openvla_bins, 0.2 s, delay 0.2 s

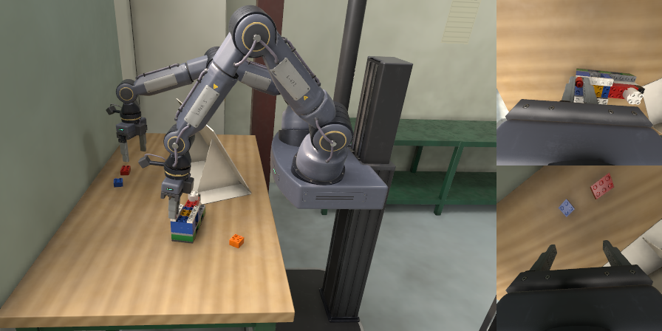R -407 -45 1228, -4 90 43, 33 -39 86, 91. L -209 131 962, -16 89 44, 10 -42 90, 14. Base. Camera 1439, 4 -90 -43

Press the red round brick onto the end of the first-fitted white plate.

128 128 128 128 128 128 211 128 129 129 128 128 128 1 128 128 128
